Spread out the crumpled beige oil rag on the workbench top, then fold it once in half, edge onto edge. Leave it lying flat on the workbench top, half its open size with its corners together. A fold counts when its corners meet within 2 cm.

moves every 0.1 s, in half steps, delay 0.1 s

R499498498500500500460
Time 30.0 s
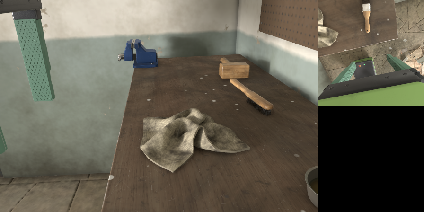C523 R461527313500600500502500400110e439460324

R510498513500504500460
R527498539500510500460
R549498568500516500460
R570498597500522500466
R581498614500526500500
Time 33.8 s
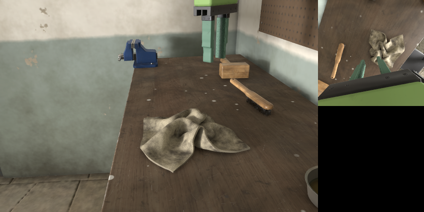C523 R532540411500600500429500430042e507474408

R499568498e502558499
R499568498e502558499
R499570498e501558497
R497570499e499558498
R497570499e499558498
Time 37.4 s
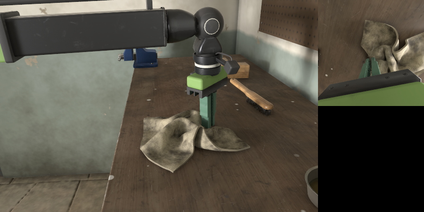C523 R529581409509599510430513430007e497515399

R524458527543502457500
R528444532543502457500
R531434535543500457500
R533424538543500457500
R536414541543500457500
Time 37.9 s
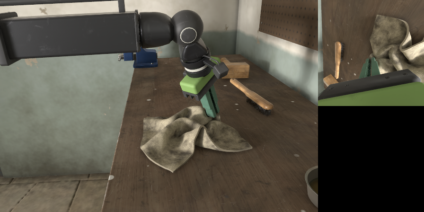C523 R535573416537586536439552440006e484515389

R539404549543500457500
R541396552543500457500
R540388555543500457500
R528394547539500463500
R489446509518500482500
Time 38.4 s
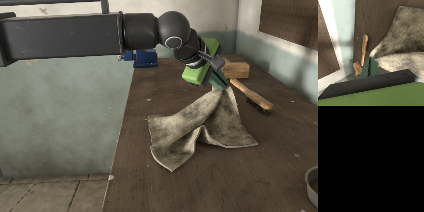C523 R543554427558558557459582459006e479515387

R446508464497500503500
R417560430478500524500
R408588419467500535500
R416598422460500540500
R426596429457500543500
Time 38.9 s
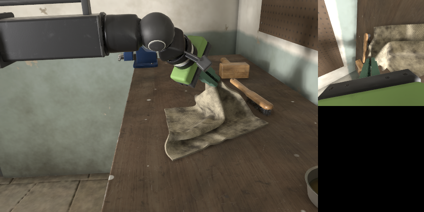C523 R531559418554565554454576454005e470515382

R440590438455500544500
R451580449457500543500
R465562462463500537500
R477542475471500529500
R488524486482500518500
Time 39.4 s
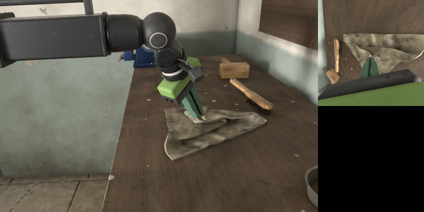C523 R520575408532589532437545437005e475515386

R494510490491502510511
R494502491
R492500490498500501519
R490498491
R489498489
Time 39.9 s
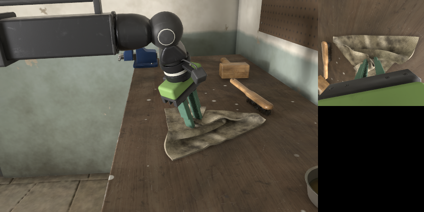C523 R519577406527593527434538435028e476515387

hold
hold
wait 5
R498498496
hold
hold
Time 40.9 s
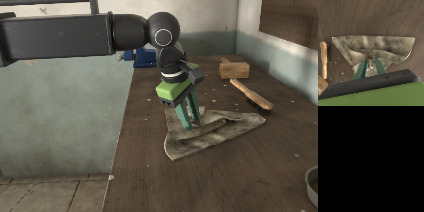C523 R518577405527593526434537435028e475515386

hold
R499496498
R499488498e500490500
R499472498e500474500
R499452498e499458498
R499436498e496448495
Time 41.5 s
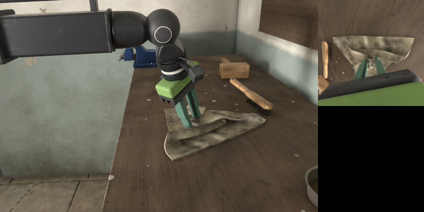C523 R518574405527593526434538435028e475512386

R499430498e496442495
R500432500e499442498
R500444500e503444503
R498462501e503464503
hold
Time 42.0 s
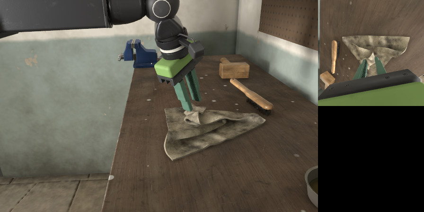C523 R518562405527593527434538435028e475500386

R499494498
hold
hold
R490504517491478499514
R480508541480454498500
R468514569468426496500
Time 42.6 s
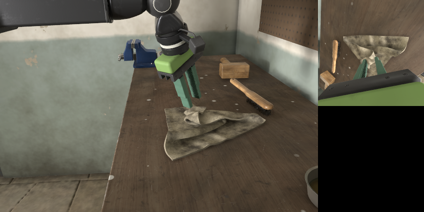C523 R517562406525593526438536430028e475499389

R459516590462404496500
R454516599461390499500
R453514601462384502500
R454510603465382505500
R453506601469384508500
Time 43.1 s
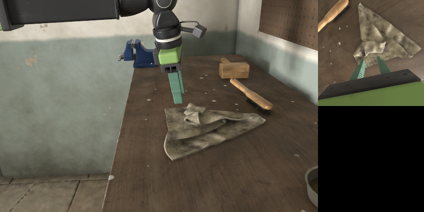C523 R509566425512598513502513401042e476500414

R457504591474396511500
R464502575479412513500
R476500553487438510500
R485498532492462507500
R491496515497482503500
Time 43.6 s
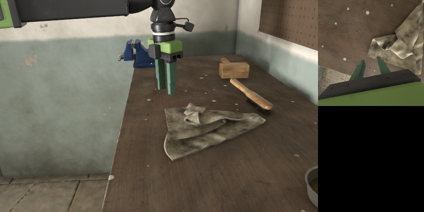C523 R502567442501600501562500421042e477500434

hold
hold
hold
hold
R499502498
R499516498e502518499
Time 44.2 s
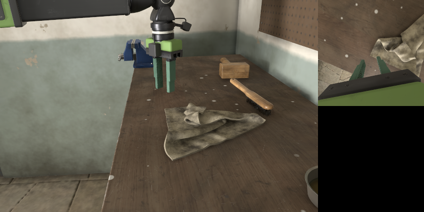C523 R501567443500600500566500425042e477500435

R499534498e502536499
R499552498e502550499
R499564498e502556499
R499568498e502558499
R499566498e503558501
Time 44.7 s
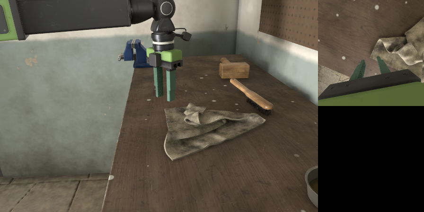C523 R501576443500600500566500425042e477509435

R499556498e503558501
R499540498e503542501
hold
hold
R500498500
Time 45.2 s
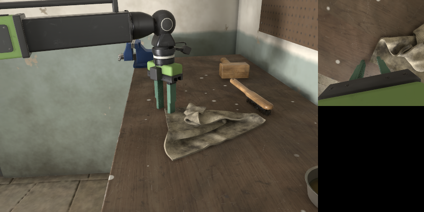C523 R501584443500600500566500425042e477517435

hold
hold
R504498494501500502488
R509498490501500502474
R510498487
R510498487502500499490
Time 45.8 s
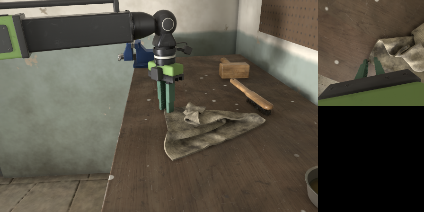C523 R502584442500600500566500425016e478517434

R510498487502500499492
R512498487500500500494
hold
hold
hold
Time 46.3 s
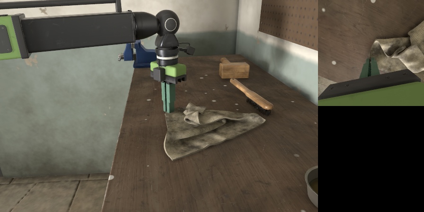C523 R503584440500600500566500425005e480517433

hold
R499498498494498491500
R496496502488498481500
R489490511479498470500
R482482520472496462500
R472472533468496459500
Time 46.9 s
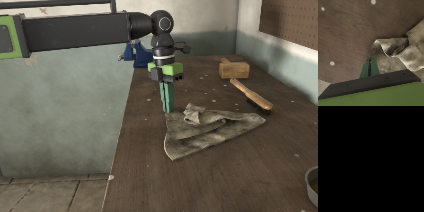C523 R503584441510599492566487426004e470517439

R465464542469494461500
R457460552470492465500
R448460564473490470500
R437466578478488479500
R427478590485486489500
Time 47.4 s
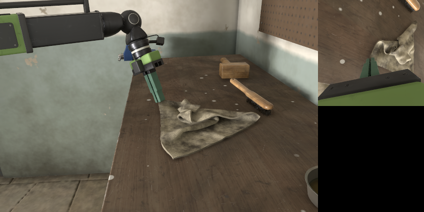C523 R494577452536589473562455436004e447517459

R421494597493486503500
R420510600502486514500
R424526594513486527500
R433534584521488535500
R451532559521490537500
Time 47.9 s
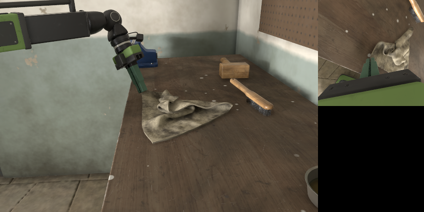C523 R479578472533591475571459443003e437517473

R469524536519494531500
R485514517
R492506507508500510513
R493502505
R491498504503500501519
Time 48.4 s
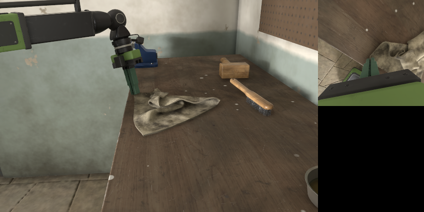C523 R474582479519597486578476442015e441517473

R489498505
R489498505
hold
R496498502
hold
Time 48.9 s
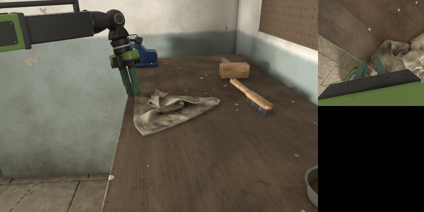C523 R472582480519597486578477442028e440517473

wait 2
R499496498
R499488498e501490502
R499472498e501474502
R499452498e499460503
R499436498e498448505
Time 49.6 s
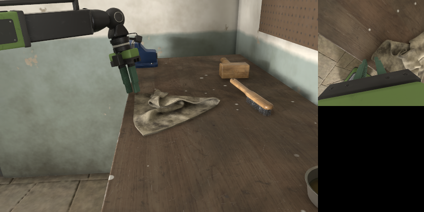C523 R472579480519597486578477442028e440514473

R499426498e496442506
R499426498e496442506
R499432498e499442503
R499446498e506446500
hold
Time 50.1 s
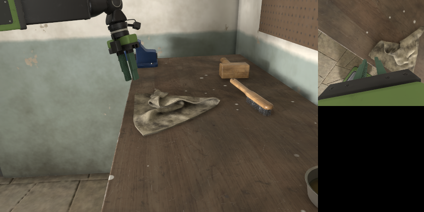C523 R472567480519597486578476442028e439501474

hold
hold
hold
R516498487498484505512
R533500476498464512500
R557502460498442516500
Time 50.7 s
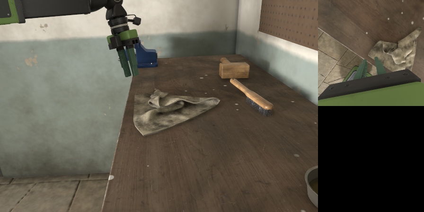C523 R473565479518597486581478446036e442500472

R572504449499426520500
R580504442500416522500
R584504440500412522500
R584502440504410520500
R582500441505412517500
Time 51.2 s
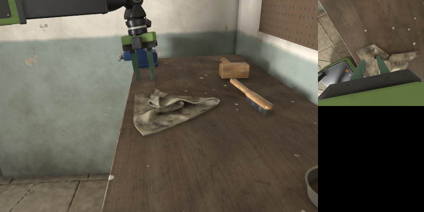C523 R488567468508599493600491496040e463500459

R573500446506420515500
R562498455505434511500
R543498467505454507500
R526496479503472503500
R511498489503486501500
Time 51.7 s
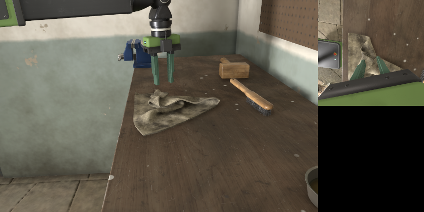C523 R501567459500600499590500544040e479499449

hold
R501498497500498500500
hold
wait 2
R499502498
R499514498e500518500
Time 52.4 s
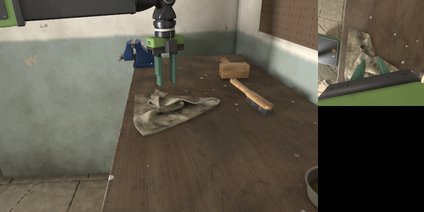C523 R503567458500600500588500547040e479500448

R499532498e500534500
R499548498e500548500
R499552498e500556500
R499546498e500548500
hold
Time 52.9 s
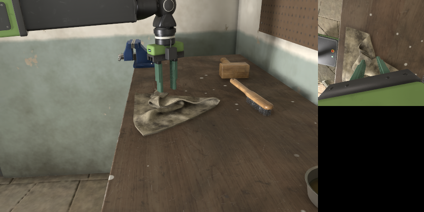C523 R503575458500600500588500547040e479509448

hold
hold
hold
R494498496500500500489
R489498494500500500476
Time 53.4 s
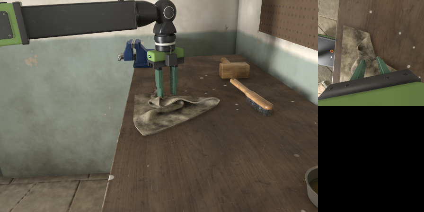C523 R502578458500600500588500547036e479510448

R485498491
R484498492500500500490
R485498491500500500492
R485498491500500500494
hold
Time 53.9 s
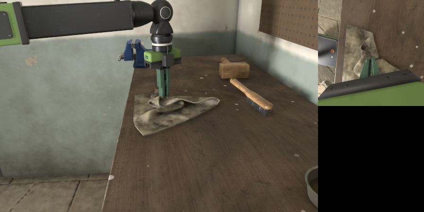C523 R499577457500600500588500547003e476510447

hold
hold
hold
R502498504507500491500
R503496512513498479500
R505490524521498468500
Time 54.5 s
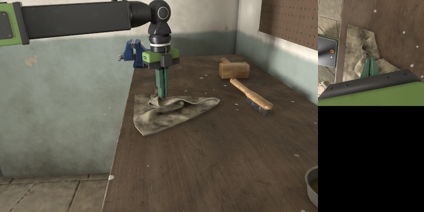C523 R499578457505600503588495547003e473510445

R509478537526496457500
R516468550528494452500
R519456563529494449500
R528444579528492447500
R535434596527490446500
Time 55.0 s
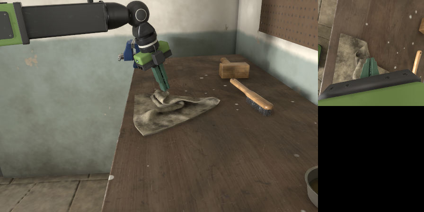C523 R503572468535591521578459546003e456510443

R545426609524488447500
R552422617520486449500
R564428619514484455500
R574438617508484460500
R590458604497482471500
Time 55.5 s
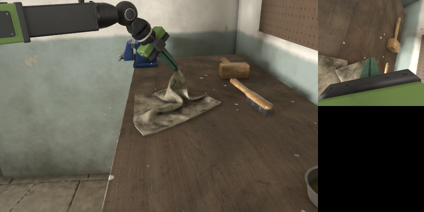C523 R514558491560571536555430546003e452510455

R602482586488480481500
R614510551477478496500
R619536516469478508500
R609556481462480522500
R593564462461484531500
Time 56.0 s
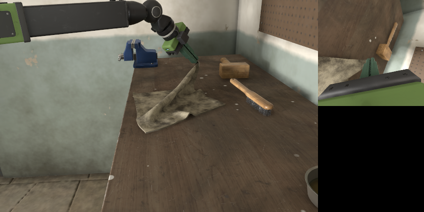C523 R537562501556576533545439565003e477510467

R565558458464488534500
R542546466472492531500
R521530478479496524500
R510516487
R504506494494500507500
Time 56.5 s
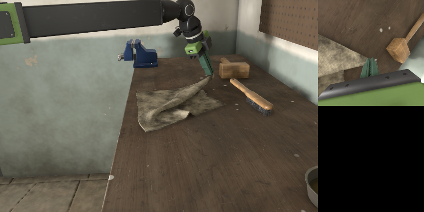C523 R546571495538590520551462577003e498510470

R500500496497500503500
hold
R499498498
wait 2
R499502498
R499514498e500518500
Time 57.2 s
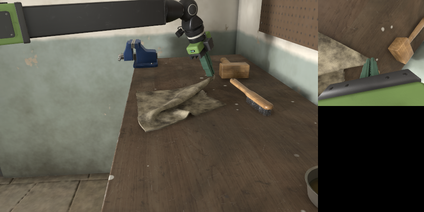C523 R546572495537591518551464578003e499510471

R499532498e500534500
R499544498e500546500
R500544500e500548500
R499532498e500536500
hold
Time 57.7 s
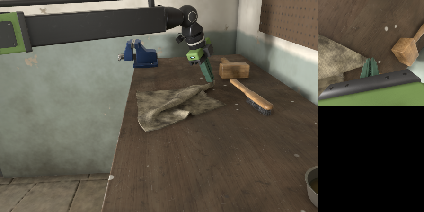C523 R547579495537591518551464578003e499518471

hold
hold
hold
R502496504502500499513
R506494509501500497525
R506494510503500497500
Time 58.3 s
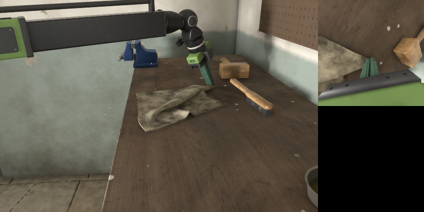C523 R547581495537591519551463578011e500519471

R508492510
R505494507503500497500
R503494503501500497500
R500496500
hold
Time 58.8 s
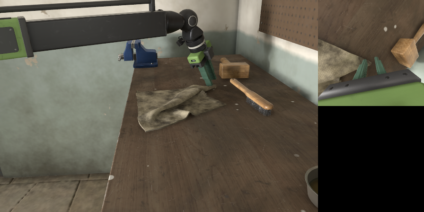C523 R548580497539590520551461577028e500519472

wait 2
R499488498e500490500
R499470498e500474500
R499450498e497458499
R499436498e495446498
R499432498e495442498
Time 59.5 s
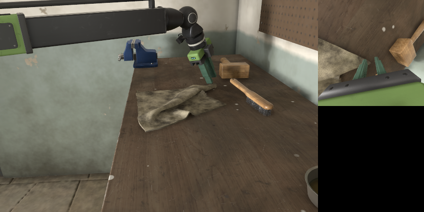C523 R548575497539590520550461577028e499513472

R499436498e497442499
R499448498e503448501
R499466498e503468501
hold
hold
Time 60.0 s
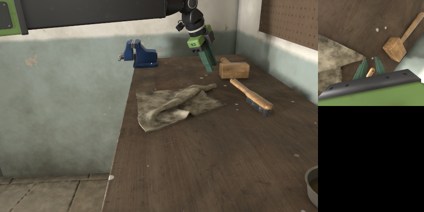C523 R548565497539590520551461577028e500504472

hold
R499500477507522508510
R498504453516546517500
R499508425526576526500
R498510406531596533500
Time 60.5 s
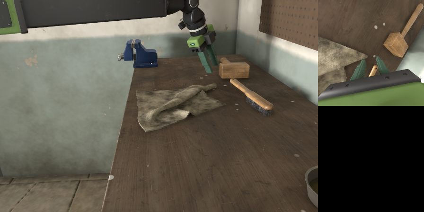C523 R548566491536591518568461561038e501504467

R498512395531610535500
R500512388530616535500
R500510388530620535500
R500510388527620534500
R498510389523622534500
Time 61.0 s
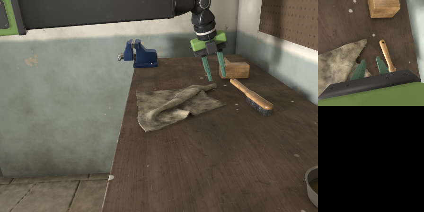C523 R548569469526596514596477481038e507504450

R499508390520620533500
R499506401516608528500
R499504418511590521500
R498502442506564515500
R498500464504540509500
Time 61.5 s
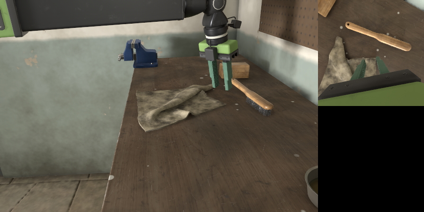C523 R547570450516598510561498421038e513504436

hold
hold
R498498496
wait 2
R499502498
R499516498e503518501
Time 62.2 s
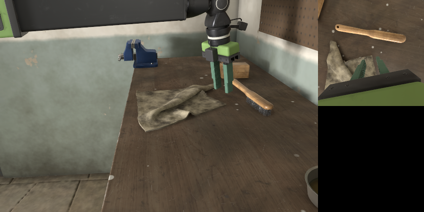C523 R547571448515598509554500416038e513504435

R499534498e503536501
R499550498e503550503
R499558498e503556503
R499556498e503558501
R500544500e503548501
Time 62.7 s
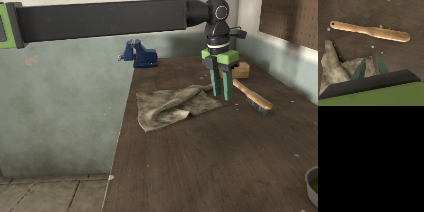C523 R547579448515598509554500416038e513514435

R500526500
hold
hold
R499498498
hold
